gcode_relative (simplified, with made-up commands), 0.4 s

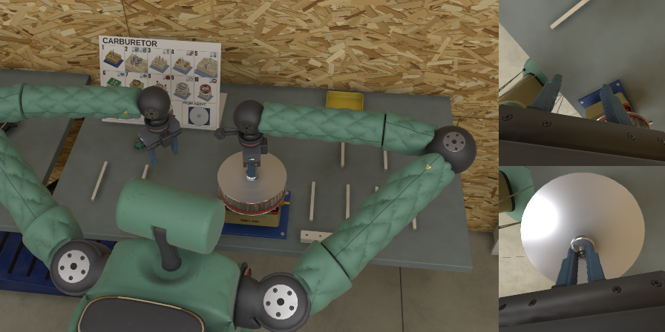R 501 -80 208, 0 0 -100, 97 25 0, 14. L 500 178 216, 0 0 -100, 76 -65 0, 60. Base. Camera -575 -334 1512, 63 15 -76, 21 -98 -2

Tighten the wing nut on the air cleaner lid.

T1 G91 G1 X0.3 Y0.4 Z-0.1 A0.0 B0.1 C-1.6 S56.1
T2 G91 G1 X0.3 Y0.3 Z-0.2
